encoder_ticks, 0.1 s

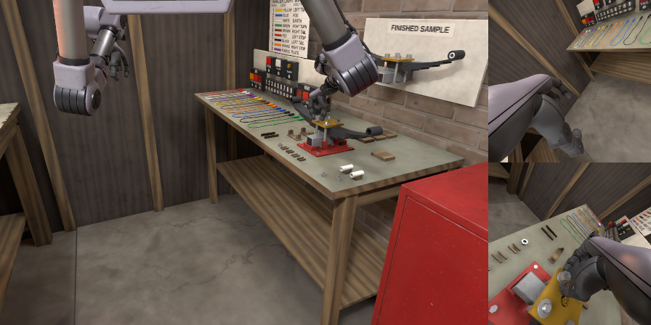R joints -3 35 94 49 -55 -36, 467 -439 986, 8 -11 -99, 85 52 1, 13, tips 15 27 125, 22 66 125, 5 44 73, -11 40 65, -27 37 59. L joints 1 10 129 8 -92 6, 441 299 1143, 0 0 -100, -100 1 0, 38, tips 15 -10 115, 24 -82 117, 5 -43 74, -11 -40 66, -27 -38 59. Torso joints 758. Base. Camera -770 -140 1353, 91 -1 -41, -1 -100 -1
2019,2443,3118,2606,1423,1636,13,15,27,125,22,66,125,5,44,73,-11,40,65,-27,37,59,2057,2162,3519,2143,996,2117,38,15,-10,115,24,-82,117,5,-43,74,-11,-40,66,-27,-38,59,758,0,0,2048

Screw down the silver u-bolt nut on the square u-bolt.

2131,2475,2985,2856,1242,1213,10,15,31,125,22,63,125,5,44,74,-11,40,66,-27,37,59,2057,2163,3518,2143,996,2116,38,16,-10,115,24,-82,117,5,-43,74,-11,-40,66,-27,-38,59,758,0,0,2048
